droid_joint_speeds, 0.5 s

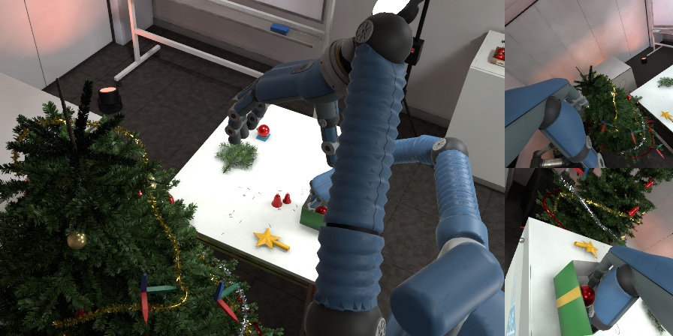R joints 93 74 36 60 -1 -44 -122, 562 -784 46, 16 -9 -98, 63 78 4, 36, tips 26 33 198, 27 118 200, 11 72 101, -19 69 90. L joints 163 4 87 53 120 110 -126, 414 -44 1031, 0 0 -100, -100 0 0, 154, tips 26 17 196, 37 -167 198, 7 -168 200, -22 -169 194. Torso joints 606. Camera 84 728 1758, 34 -64 -69, -87 -50 4

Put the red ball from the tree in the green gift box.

[0.10, 0.03, -0.04, 0.05, -0.08, 0.01, 0.06, 0.74, 0.002, -0.001, 0.000, 0.000, 0.000, 0.000, 0.000, 0.000, 0.000, 0.000, 0.000, 0.000, 0.00, 0.00, 0.00, 0.00, 0.00, 0.00, 0.00, 0.00, 0.000, 0.000, 0.000, 0.000, 0.000, 0.000, 0.000, 0.000, 0.000, 0.000, 0.000, 0.000, 0.000]
